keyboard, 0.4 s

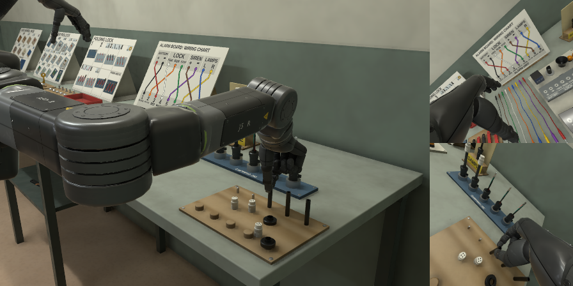R 113 336 730, -8 100 5, 51 0 86, 0, tips 15 38 124, 16 57 125, 6 44 69, -10 40 61, -21 40 55. L -467 92 1320, 0 100 0, -74 0 -68, 96, tips 15 12 123, 21 -106 124, 4 -106 125, -13 -107 122, -28 -104 102. Base. Camera 1197, 0 32 95, 100 0 0

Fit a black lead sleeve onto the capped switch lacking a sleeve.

R> d1 r54 w4 middle 0 0 -2 ring 0 1 -1 little 0 1 -1
